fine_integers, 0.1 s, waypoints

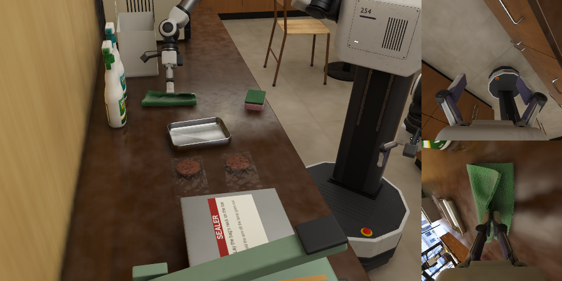R 590 -564 893, 49 38 -79, -63 -47 -62, 5. L 679 247 958, 0 0 -100, 0 -100 0, 96. Camera 1554 307 1556, -67 -48 -56, -59 81 1
58953,-56432,89302,-22506,11162,-3720,452,67942,24734,95838,-31396,2,36,9600

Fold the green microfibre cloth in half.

58442,-56820,89410,-22482,11156,-3730,362,67915,24761,95852,-31406,1,18,9600
